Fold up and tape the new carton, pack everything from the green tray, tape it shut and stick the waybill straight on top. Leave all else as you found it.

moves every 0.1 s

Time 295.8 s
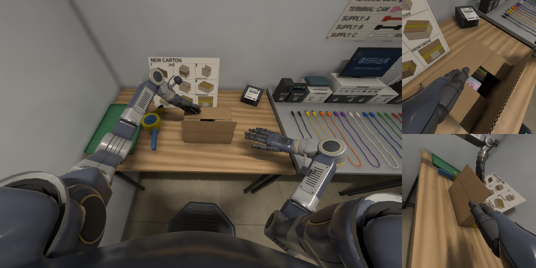C556 R569640321478596516422472556028t555604574i527643597m504651606r482645598l460623585e565632245 L483629355528572436446456428030t555396574i526356597m504347602r487360604l460377585e425604302 E503556

R466493490498507498500 Lr486496491
R444489486498511498500 Lr485496492
R431488487498512498500 Lr485499495
R424489490499513498500 Lr484497495
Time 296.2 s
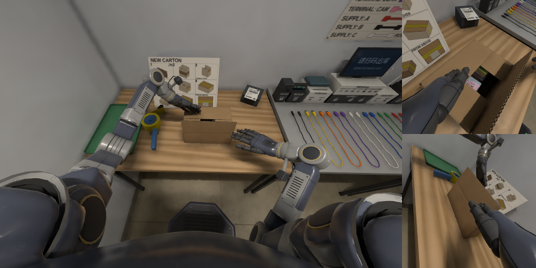C556 R548636316483597516430477568028t555604574i527643597m504651606r482645598l460623585e548633236 L483629355527572436446456428030t555396574i526356597m504347602r486358598l460376585e425604302 E503556

R417491495500513500500e459487456
R417493500501512501500e475487461 L498507500r483498496
R426496505502510501500e496494479 L498509501r483497495
R436499510501508501500e513504502 L498511501r483498497
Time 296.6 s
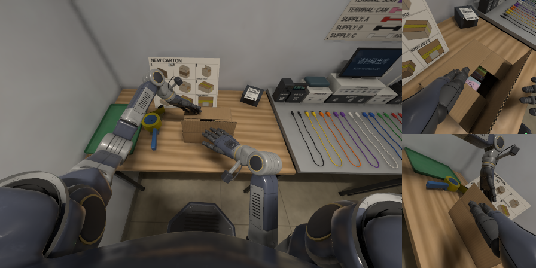C556 R513633315486597519444476579028t555604574i527643597m504651606r482645598l460623585e539629221 L484629355527572436446457428030t555396574i526356597m504347602r485357597l460376585e426604302 E503556

R457499516501507500500 L499511502r482498496
R479498520501506500500 L499511502r482499497
R494500521500504500500 Lr481499498
R501502519e558501551
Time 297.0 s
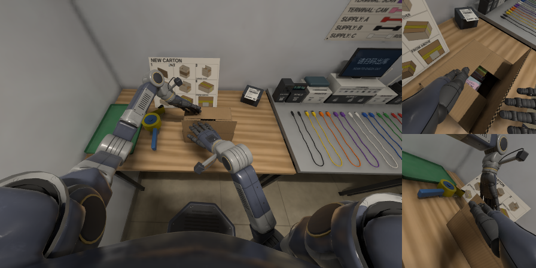C556 R501631322488597521451476584028t555604574i527643597m504651606r483644598l460623585e558633239 L484629356528573437446458427030t555396574i526356597m504347602r485356598l460376585e426605302 E503556

R503503520e536495537 Lr480500498
R502504522e522494530 Lr481501497
R502507522e516495523
R502511522r497500500 Lr484504502
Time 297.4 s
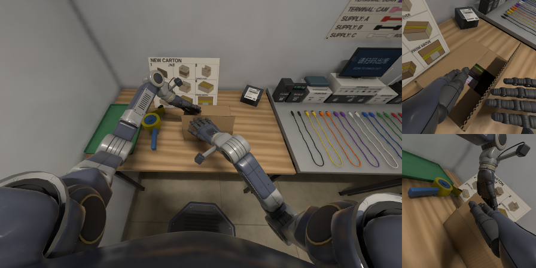C556 R501633330488597522451475584028t555604574i527643597m504651606r485645597l460623585e569631252 L484630356528573438446458427030t555396574i526356597m504347602r479348587l460376585e425605302 E503556

R503515521 Lr486507506
R503518518r496498502 Lr487508509
R504519515r495497504 Lr488509510
R504519512 Lr489511512
